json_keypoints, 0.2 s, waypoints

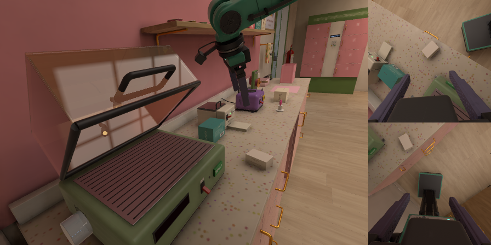R 329 34 498, 0 0 -100, 0 -100 0, 80. L 446 341 327, 25 -33 -91, -95 9 -29, 80. Camera -57 586 466, 92 -12 -38, -16 -98 -9
{"right": {"points": [329.2, 34.3, 617.9, 329.1, 84.2, 497.8, 329.2, -15.8, 497.9]}, "left": {"points": [416.3, 380.9, 435.7, 398.3, 345.4, 312.0, 493.4, 336.3, 341.0]}}

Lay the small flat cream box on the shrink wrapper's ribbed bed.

{"right": {"points": [329.5, 34.5, 617.6, 329.3, 84.4, 497.6, 329.3, -15.6, 497.7]}, "left": {"points": [443.6, 354.2, 400.9, 415.5, 323.0, 277.8, 509.4, 299.6, 302.9]}}
